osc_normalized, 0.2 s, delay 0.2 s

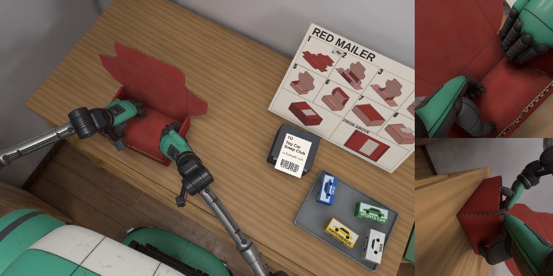R 474 132 32, 69 10 -72, -4 99 10, 15, tips 14 36 122, 21 66 124, 4 64 125, -13 64 122, -27 65 110. L 453 288 17, 1 0 -100, -98 21 -1, 68, tips 13 -5 124, 21 -88 125, 4 -86 125, -13 -87 121, -27 -90 109. Base. Camera 200 -77 960, 31 13 -94, 43 -90 2

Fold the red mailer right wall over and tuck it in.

[-0.003, -0.001, -0.023, 0.000, 0.000, 0.000, 0.99, -0.027, -0.014, 0.006, 0.000, 0.000, 0.000, 0.000, 0.021, 0.011, 0.000, 0.000, 0.000, 0.000, 0.000, 0.000, 0.000, 0.000, 0.000, 0.000, 0.000, 0.000, -0.10, 0.000, 0.006, 0.001, 0.000, 0.000, 0.000, 0.000, 0.000, 0.000, 0.000, 0.000, 0.000, 0.000, 0.000, 0.000, 0.000, 0.000, 0.000]
